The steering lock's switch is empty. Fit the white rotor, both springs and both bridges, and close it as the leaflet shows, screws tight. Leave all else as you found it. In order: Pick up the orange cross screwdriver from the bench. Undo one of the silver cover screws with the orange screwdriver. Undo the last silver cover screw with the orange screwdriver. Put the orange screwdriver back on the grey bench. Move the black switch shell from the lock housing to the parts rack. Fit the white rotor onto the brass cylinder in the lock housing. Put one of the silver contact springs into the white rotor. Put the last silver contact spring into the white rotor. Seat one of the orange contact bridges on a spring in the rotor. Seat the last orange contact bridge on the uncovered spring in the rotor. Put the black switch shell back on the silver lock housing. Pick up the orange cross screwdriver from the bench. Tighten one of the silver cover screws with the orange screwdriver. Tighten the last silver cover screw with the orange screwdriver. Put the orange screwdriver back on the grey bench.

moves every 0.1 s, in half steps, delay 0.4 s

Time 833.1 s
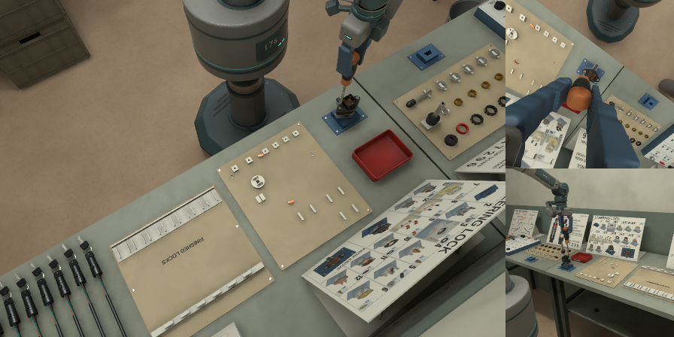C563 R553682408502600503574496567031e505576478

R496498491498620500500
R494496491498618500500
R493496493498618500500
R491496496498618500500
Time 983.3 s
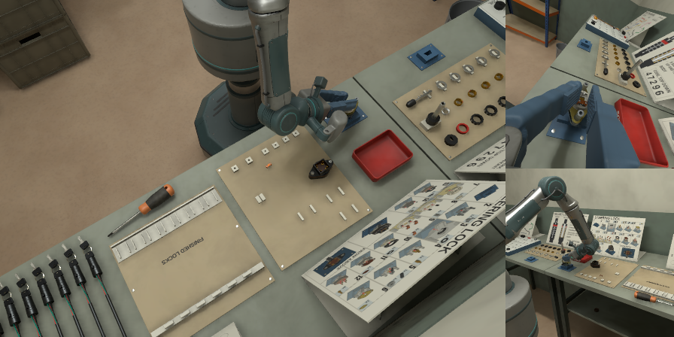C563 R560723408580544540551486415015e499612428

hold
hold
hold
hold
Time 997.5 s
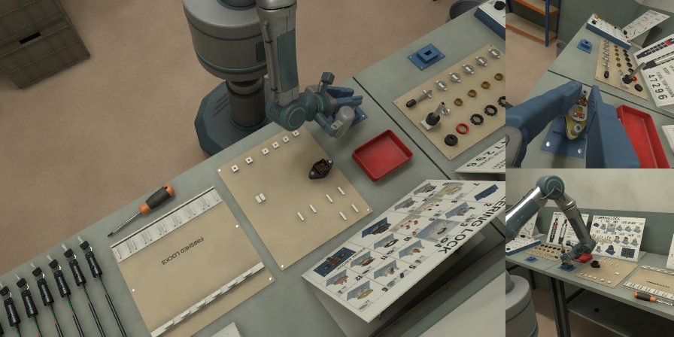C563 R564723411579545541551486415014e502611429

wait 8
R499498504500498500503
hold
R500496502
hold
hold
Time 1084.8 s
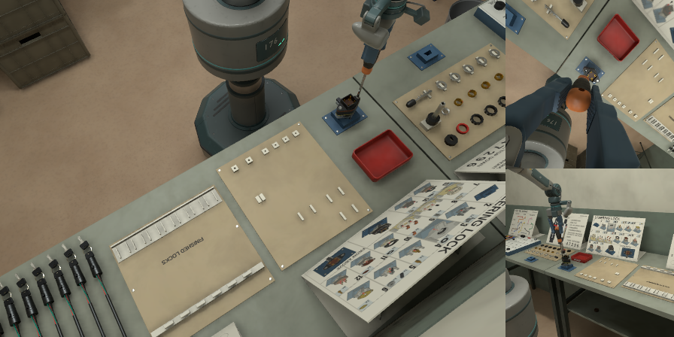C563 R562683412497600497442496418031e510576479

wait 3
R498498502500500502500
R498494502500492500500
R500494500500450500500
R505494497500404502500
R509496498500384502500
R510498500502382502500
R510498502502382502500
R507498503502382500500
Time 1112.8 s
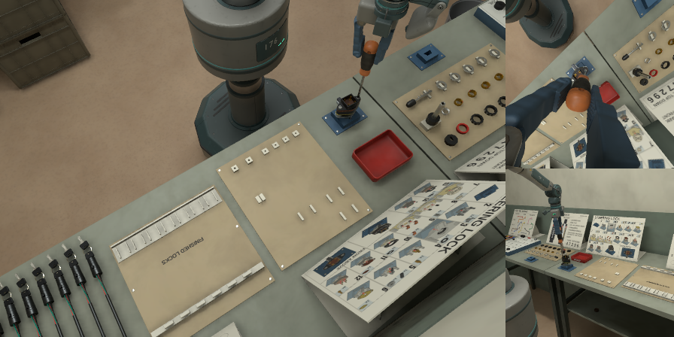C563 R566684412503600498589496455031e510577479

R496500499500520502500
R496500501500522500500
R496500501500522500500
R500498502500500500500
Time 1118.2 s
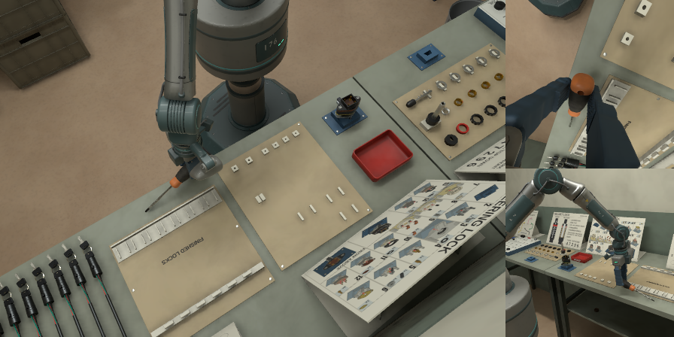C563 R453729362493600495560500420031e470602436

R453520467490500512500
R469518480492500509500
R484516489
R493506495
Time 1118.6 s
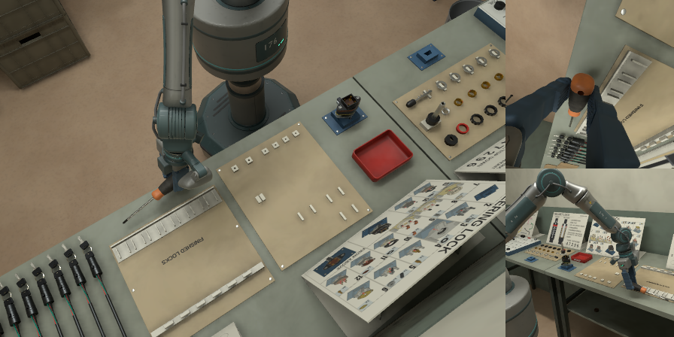C563 R441732353479596484560500420031e469606433

hold
hold
hold
hold
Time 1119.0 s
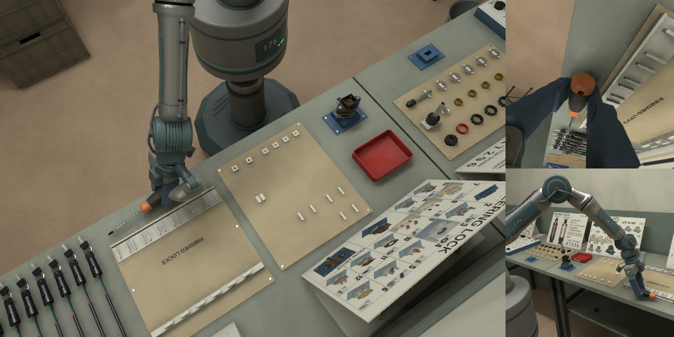C563 R434737347473594479560500420031e466611429

hold
R502496502
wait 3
R500498502
R500504502
R500506502
R500508502
R500506502
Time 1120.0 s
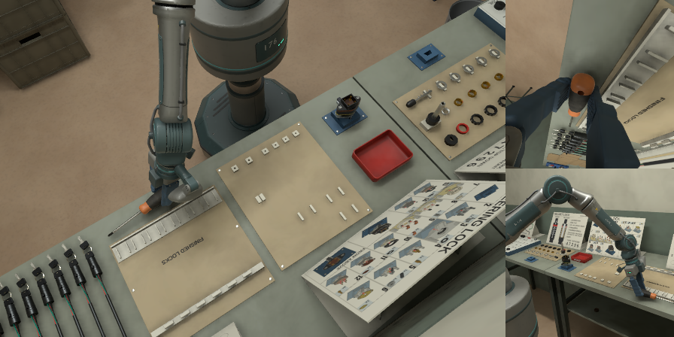C563 R434737347473594479560500420031e466612429

R500506502
R500506502
R500508502
R499508504
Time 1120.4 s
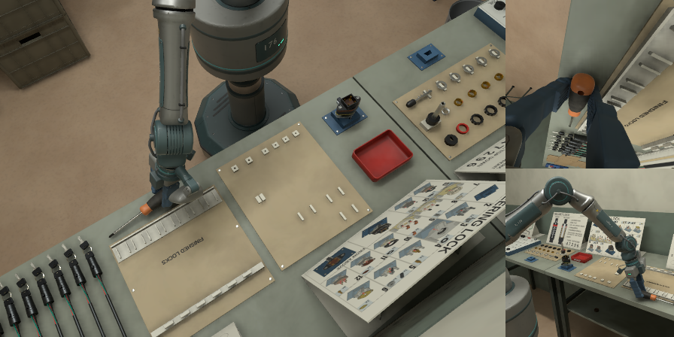C563 R433739347473594479560500420031e466613428

R500496502
R501496504
hold
R501498504
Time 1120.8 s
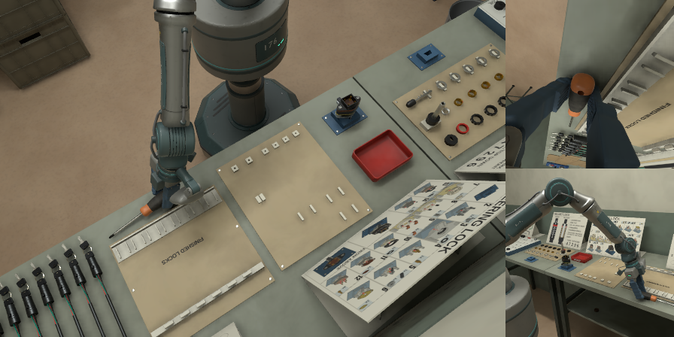C563 R433740346472593478560500420031e466614427

hold
hold
R499498504500500498515
R501498504500500498510
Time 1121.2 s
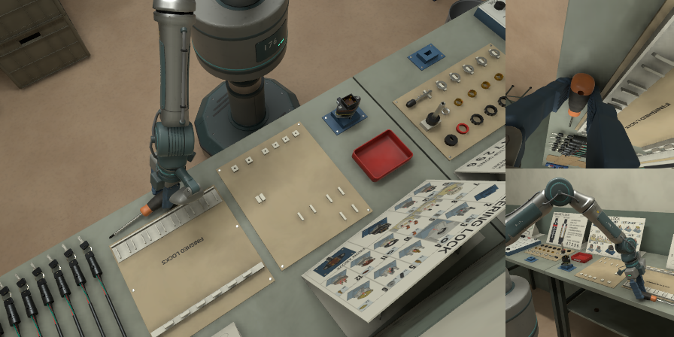C563 R433740346472594479560500420031e466614428

hold
hold
R500496502
hold
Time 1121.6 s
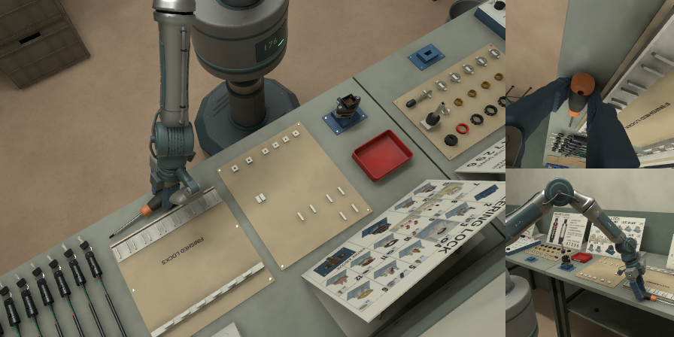C563 R433740346473594479560499420037e466614428

hold
R500494502
R502480502
R502460502
R503438507
R506422513
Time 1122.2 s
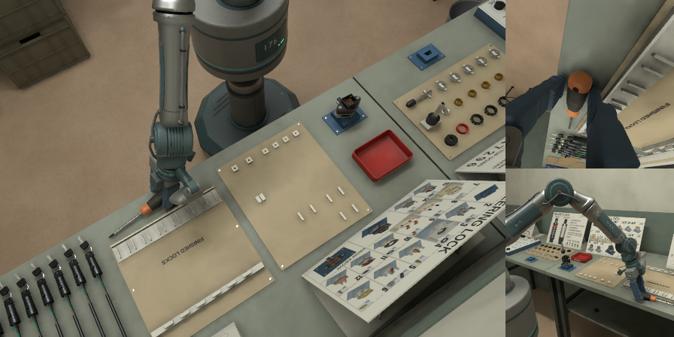C563 R433740347473594479560499420041e466614428

R506416522
R507418526
R506430523
R504444519502500500500
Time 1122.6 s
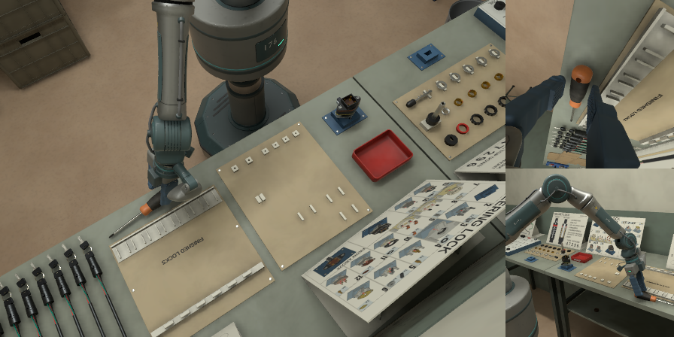C563 R434733347473594479560499420041e467610431

R501458515
R502470511
hold
R501494504
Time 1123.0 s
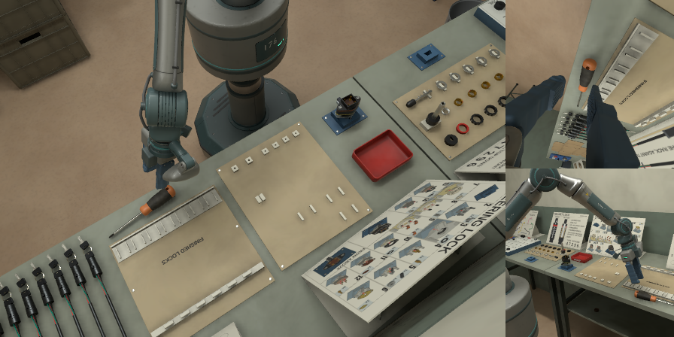C563 R435717351473594479560499420041e469599440

hold
hold
hold
hold
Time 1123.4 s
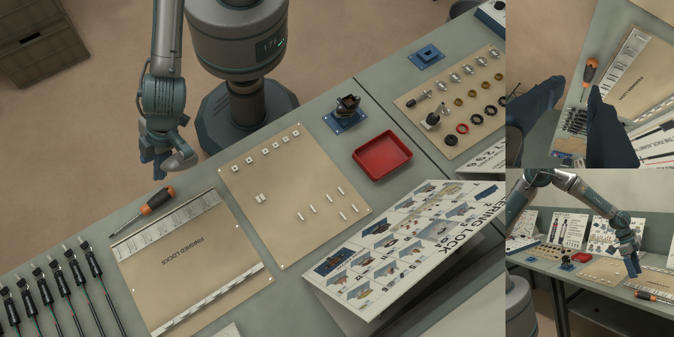C563 R436710353473594479560500420041e470595443

hold
hold
hold
hold
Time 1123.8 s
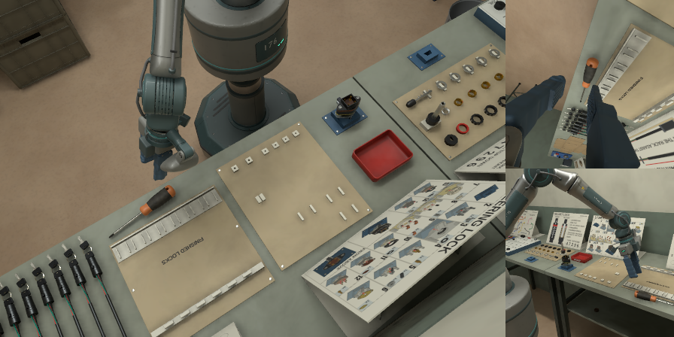C563 R436710353473594479560500420041e470595443

hold
hold
hold
hold
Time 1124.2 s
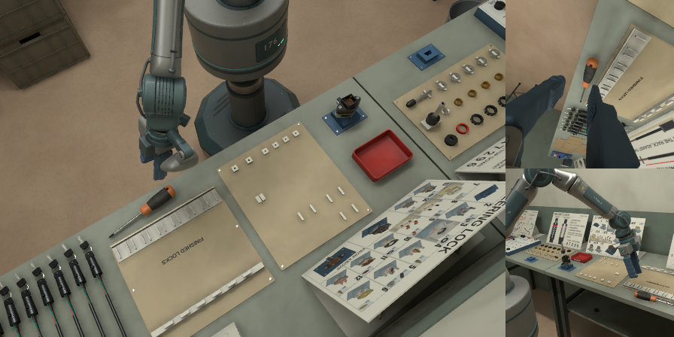C563 R436710353473594479560500420041e470595443

done
